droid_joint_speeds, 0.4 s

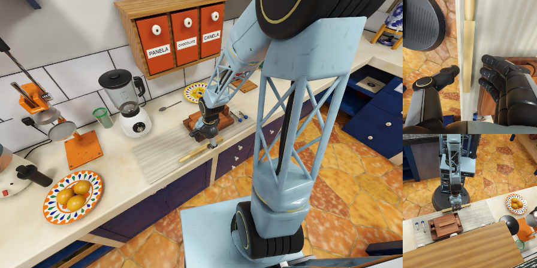R joints 5 18 13 136 -6 21 -8, 519 65 87, 10 4 -99, 92 37 11, 46, tips 0 -35 176, 30 33 178, 0 33 178, -30 33 178. Torso joints 550. Camera 14 189 796, 61 -12 -78, -20 -98 0

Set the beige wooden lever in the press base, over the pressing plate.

[-0.03, 0.05, -0.02, 0.01, -0.03, -0.06, 0.03, 0.70, 0.000, 0.000, 0.000, 0.000, 0.000, 0.000, 0.000, 0.000, 0.000, 0.000, 0.000, 0.000, 0.000]
